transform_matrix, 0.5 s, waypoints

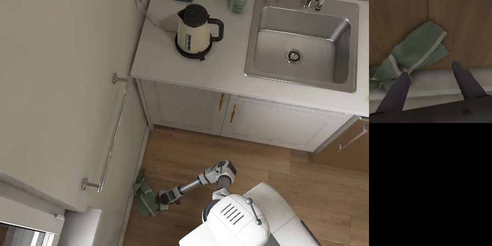R 542 170 163, 17 35 -92, -87 49 2, 66. Camera 158 211 2470, 30 -19 -94, -56 -83 -1
matrix: -0.459 -0.871 0.174 0.542 -0.798 0.490 0.352 0.170 -0.392 0.022 -0.920 0.163; gripper: 0.066

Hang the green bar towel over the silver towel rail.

matrix: -0.363 -0.916 0.173 0.547 -0.817 0.402 0.414 0.205 -0.448 0.009 -0.894 0.133
